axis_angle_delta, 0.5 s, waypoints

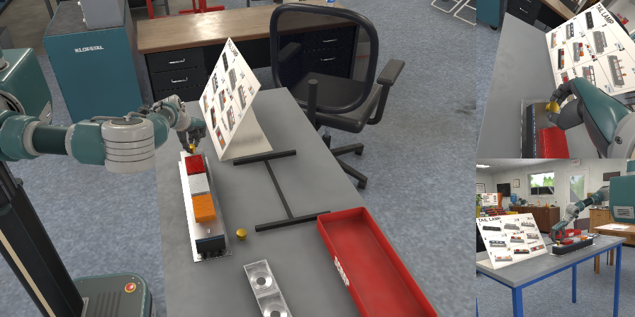R 469 136 92, 1 -1 -100, 42 91 0, 19, tips 16 31 124, 24 65 125, 5 64 124, -10 42 56, -22 41 51. Base. Camera 569 -887 828, 4 78 -62, 99 -9 -5

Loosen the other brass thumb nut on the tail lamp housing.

position: 0.1 0.0 -0.1; rotation: 0.00 0.01 1.00 36.2; gripper: 0.4; thumb: 0.2 3.0 -1.3; index: -0.2 -1.7 -0.6; middle: 0.0 -1.3 -0.6; ring: 0.0 0.1 -0.1; little: 0.1 -0.1 0.0
base: 0.0 0.0 0.0
